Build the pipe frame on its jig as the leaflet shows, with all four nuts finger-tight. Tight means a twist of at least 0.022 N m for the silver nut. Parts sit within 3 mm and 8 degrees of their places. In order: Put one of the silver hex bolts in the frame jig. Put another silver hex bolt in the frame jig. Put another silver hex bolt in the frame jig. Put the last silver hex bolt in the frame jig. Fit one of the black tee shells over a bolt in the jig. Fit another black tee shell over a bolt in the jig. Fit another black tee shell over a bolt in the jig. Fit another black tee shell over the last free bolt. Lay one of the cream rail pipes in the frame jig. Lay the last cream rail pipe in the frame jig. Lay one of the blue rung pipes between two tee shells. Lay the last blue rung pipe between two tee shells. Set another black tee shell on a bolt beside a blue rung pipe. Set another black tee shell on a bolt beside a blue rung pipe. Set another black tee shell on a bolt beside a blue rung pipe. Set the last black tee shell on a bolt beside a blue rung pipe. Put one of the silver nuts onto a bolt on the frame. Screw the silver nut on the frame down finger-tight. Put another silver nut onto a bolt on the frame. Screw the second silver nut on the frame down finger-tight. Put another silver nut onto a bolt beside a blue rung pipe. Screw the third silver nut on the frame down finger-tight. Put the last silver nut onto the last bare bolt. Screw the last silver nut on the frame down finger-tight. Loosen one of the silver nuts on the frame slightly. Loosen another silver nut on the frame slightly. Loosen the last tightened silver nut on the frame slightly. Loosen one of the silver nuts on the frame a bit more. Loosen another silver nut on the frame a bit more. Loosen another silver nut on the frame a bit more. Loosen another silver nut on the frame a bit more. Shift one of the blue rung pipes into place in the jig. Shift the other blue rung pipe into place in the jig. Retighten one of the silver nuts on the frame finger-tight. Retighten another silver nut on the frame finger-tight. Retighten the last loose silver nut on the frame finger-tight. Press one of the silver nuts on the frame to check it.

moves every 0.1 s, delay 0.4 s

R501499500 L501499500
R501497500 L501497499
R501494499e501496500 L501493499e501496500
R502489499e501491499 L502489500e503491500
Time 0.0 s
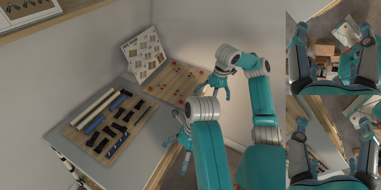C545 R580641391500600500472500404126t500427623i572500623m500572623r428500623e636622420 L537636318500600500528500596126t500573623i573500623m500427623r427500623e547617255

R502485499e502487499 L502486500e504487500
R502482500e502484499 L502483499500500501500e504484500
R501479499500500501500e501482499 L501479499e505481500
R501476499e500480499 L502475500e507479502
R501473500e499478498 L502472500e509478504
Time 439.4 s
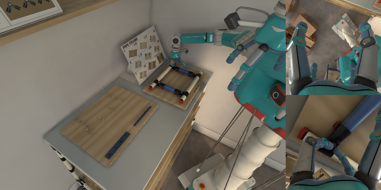C545 R558692527506600496459499409006t500491611i596500608m500510611r404500608e620621502 L562559322500600500453500588126t500573623i573500623m500427623r427500623e620539294

hold
hold
R501499500500500500500
hold
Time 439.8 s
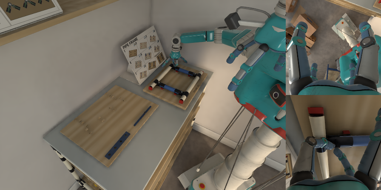C545 R558692527506600496531495405006t500491611i596500608m500510611r404500608e619618503 L562559322500600500453500588126t500573623i573500623m500427623r427500623e620539294

hold
R500502500
R500506500500504500500
R500504500501525499500
R500501500503547498500
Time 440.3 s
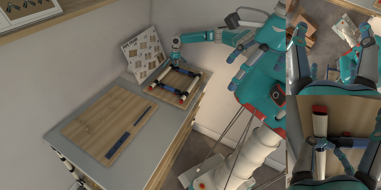C545 R558692527506600496532495405006t500491611i596500608m500510611r404500608e620618503 L562559322500600500453500588126t500573623i573500623m500427623r427500623e620539294

R501500500504556498500
R501500500503559498500m500501502
R500500501503559498500
R500500501504559498500m500501503
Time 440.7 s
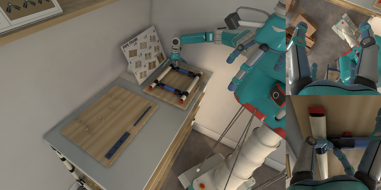C545 R558694527506600496507496400005t500491611i596500608m500509610r404500608e619621502 L562559322500600500453500588126t500573623i573500623m500427623r427500623e620539294

R501500500504559497500m500502503
R501500500503555498500
R501496500501534499500m500503503
R501492500500508499500
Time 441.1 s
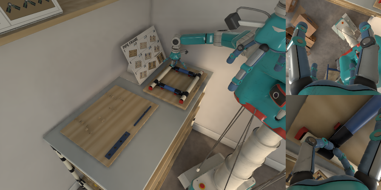C545 R558694527506600496428501431004t500491611i596500608m500508610r404500608e620624501 L562559322500600500453500588126t500573623i573500623m500427623r427500623e620539294

R500493500499478500500
R500496500498454502500m500500499
R500498500497444503500
R501498501496442502500m500499499
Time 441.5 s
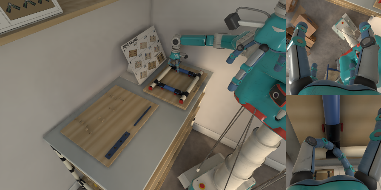C545 R558693527506600496401505487005t500491611i596500608m500509612r404500608e620626500 L562559322500600500453500588126t500573623i573500623m500427623r427500623e620539294

R500498501496441502500
R500499500497441502500
R501499500497442502500
R501500500497446502500
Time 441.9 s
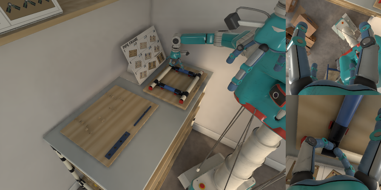C545 R558692527506600496431501427006t500491611i596500608m500510612r404500608e620622502 L562559322500600500453500588126t500573623i573500623m500427623r427500623e620539294

R500503500498467502500
R500506500499493501500
R500504500501523499500
R501501500503546498500
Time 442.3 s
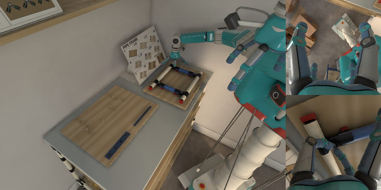C545 R558692527506600496513496401006t500491611i596500608m500510612r404500608e620619503 L562559322500600500453500588126t500573623i573500623m500427623r427500623e620539294

R501501500503557498500
R501501500503559498500
R501501501503559497500m500502502
R501501500503559497500
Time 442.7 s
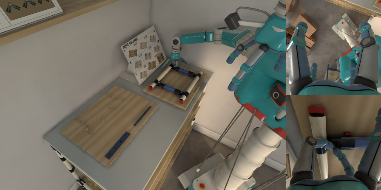C545 R558694527506600496507496400004t500491611i596500608m500508610r404500608e619621502 L562559322500600500453500588126t500573623i573500623m500427623r427500623e620539294

R501501500504560497500
R501500500503556498500m500503503
R501496500502534499500
R501493500500509499500
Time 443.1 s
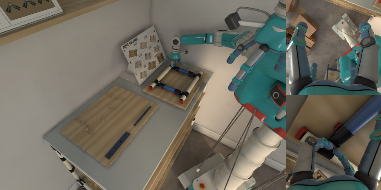C545 R558694527506600496428501431004t500490611i596500608m500508610r404500608e620624501 L562559322500600500453500588126t500573623i573500623m500427623r427500623e620539294

R500493500499479501500
R500495500498454502500m500499500
R500498500497444502500m500499499
R501499500496442502500
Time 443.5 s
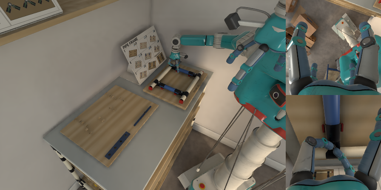C545 R558693527506600496401505486006t500491611i596500608m500510612r404500608e620626500 L562559322500600500453500588126t500573623i573500623m500427623r427500623e620539294

R501498500496442502500m500499499
R500498501497442502500
R500499501497442502500
R500500500497446502500
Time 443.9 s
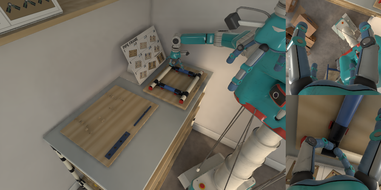C545 R558692527506600496432501427006t500491611i596500608m500510612r404500608e620622502 L562559322500600500453500588126t500573623i573500623m500427623r427500623e620539294

R500503500498466502500
R501506500499492501500
R501504500501523499500
R500501500503547498500
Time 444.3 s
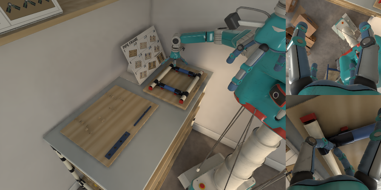C545 R558692527506600496512496401005t500491611i596500608m500510611r404500608e619619503 L562559322500600500453500588126t500573623i573500623m500427623r427500623e620539294

R501501500503557498500
R501501500503559498500
R501500500503559497500m500502502
R501500500503559497500m500502503
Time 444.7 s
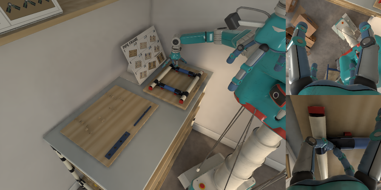C545 R558694527506600496517495402004t500491611i596500608m500508610r404500608e619620503 L562559322500600500453500588126t500573623i573500623m500427623r427500623e620539294

R501501501504560497500
R501500500503556498500m500503503
R501496500502535499500m500503504
R501493501501509499500
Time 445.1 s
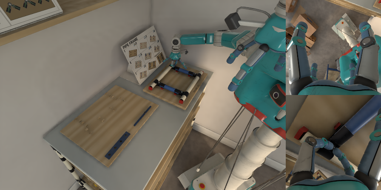C545 R558694527506600496428501430004t500491611i596500608m500508609r404500608e620624501 L562559322500600500453500588126t500573623i573500623m500427623r427500623e620539294

R501493501499478500500m500503503
R500495500497454502500m500500499
R500498500496444502500m500499498
R501498500497442502500
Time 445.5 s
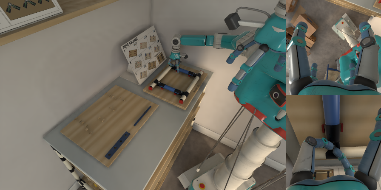C545 R558693527506600496401505487006t500491611i596500608m500510612r404500608e620626500 L562559322500600500453500588126t500573623i573500623m500427623r427500623e620539294

R500498500497442503500m500499499
R500498500496442503500
R500499501496442502500
R500500500497445502500
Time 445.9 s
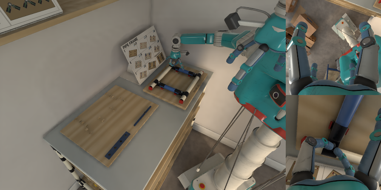C545 R558692527506600496432502427006t500491611i596500608m500510612r404500608e620622502 L562559322500600500453500588126t500573623i573500623m500427623r427500623e620539294

R501499500498466501500
R501498500500488501500
hold
hold
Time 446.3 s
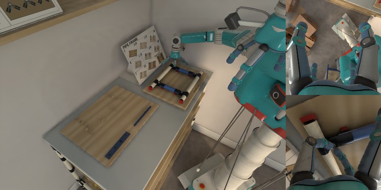C545 R558692527506600496512495401005t500491611i596500608m500510611r404500608e620619503 L562559322500600500453500588126t500573623i573500623m500427623r427500623e620539294

R500503500
R500506500500504499500
R500504500501525499500
R500502500502547498500
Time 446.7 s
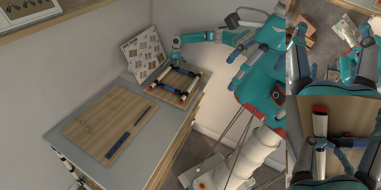C545 R558692527505600497532495406005t500491611i596500608m500510611r404500608e620619503 L562559322500600500453500588126t500573623i573500623m500427623r427500623e620539294

R500501500503557498500
R501501500504559498500t500499502
R501501500503559497500t500498502m500502502
R501501500503559497500
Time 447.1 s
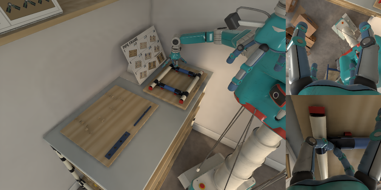C545 R558694527506600496507496400004t500492610i596500608m500509610r404500608e619621502 L562559322500600500453500588126t500573623i573500623m500427623r427500623e620539294

R501501500503559498500t500498502
R501500500503555498500t500497503
R501497500502535498500m500503503
R500493500500509499500
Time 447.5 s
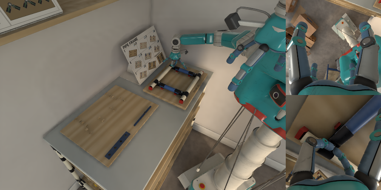C545 R558694527506600496428502431003t500492610i596500608m500508610r404500608e619624501 L562559322500600500453500588126t500573623i573500623m500427623r427500623e620539294

R500493500498478501500
R500495500497453502500t500501499m500500499
R501497500497444502500m500499499
R500498500497442503500
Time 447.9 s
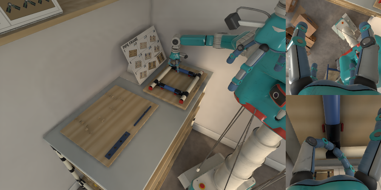C545 R558694527506600496401506487006t500490612i596500608m500510612r404500608e620626500 L562559322500600500453500588126t500573623i573500623m500427623r427500623e620539294

R500499500496442503500t500501499
R500498500497442502500
R501498500497441502500
R501500500497446502500
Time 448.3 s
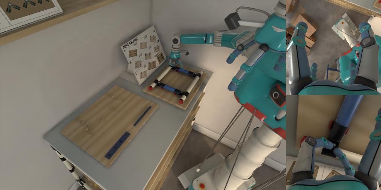C545 R558692527506600496431502427007t500490612i596500608m500510612r404500608e620622502 L562559322500600500453500588126t500573623i573500623m500427623r427500623e620539294

R500504500498467502500
R500506501499492501500
R500504500501523499500
R500501500503547498500
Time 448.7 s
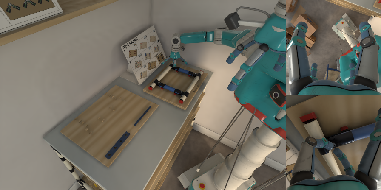C545 R558692527506600496513496401006t500491611i596500608m500510612r404500608e620619503 L562559322500600500453500588126t500573623i573500623m500427623r427500623e620539294

R501500500503557498500
R501500500503559498500
R501500500503559497500m500499500
R501500500503560497500
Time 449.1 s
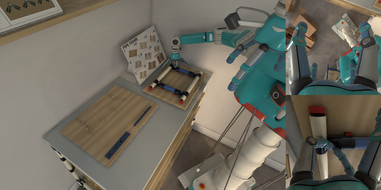C545 R558694527506600496507496400006t500491611i596500608m500510611r404500608e619621502 L562559322500600500453500588126t500573623i573500623m500427623r427500623e620539294

R501500501504560497500
R500499500504555498500
R500496500502534499500
R501492500500509500500
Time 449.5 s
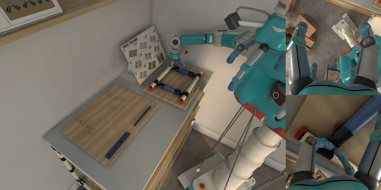C545 R558694527506600496428501431006t500490611i596500608m500510611r404500608e620625501 L562559322500600500453500588126t500573623i573500623m500427623r427500623e620539294

R501492500499478501500
R501495500497454501500
R500498500497444502500
R500499501497442503500
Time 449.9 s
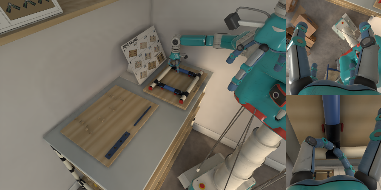C545 R558694527506600496401505487005t500491611i596500608m500509611r404500608e620626500 L562559322500600500453500588126t500573623i573500623m500427623r427500623e620539294

R500498500496441502500
R500498500496441502500
R500499500497442502500
R501500500497446502500
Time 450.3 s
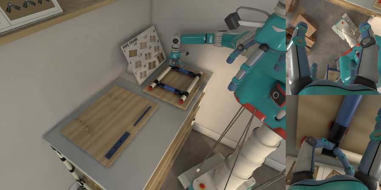C545 R558692527506600497431501427005t500491611i596500608m500509611r404500608e620622502 L562559322500600500453500588126t500573623i573500623m500427623r427500623e620539294

R501503500498466502500
R500506501500492501500
R500505500501523499500
R500501500502547498500m500501501
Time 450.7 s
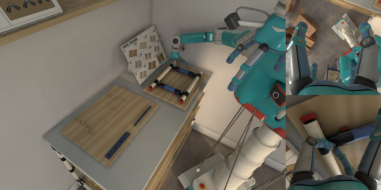C545 R558692527506600496512496401005t500491611i596500608m500509611r404500608e619619503 L562559322500600500453500588126t500573623i573500623m500427623r427500623e620539294

R501501501503557498500
R501501500504559498500m500502502
R501501500504560497500
R501501500503559497500m500503503
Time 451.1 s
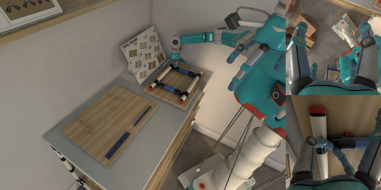C545 R558694527506600496507496400004t500491611i596500608m500508610r404500608e619621502 L562559322500600500453500588126t500573623i573500623m500427623r427500623e620539294

R501501501503559498500
R501500501503556498500
R501497500502536498500
R501493500500509499500m500504504
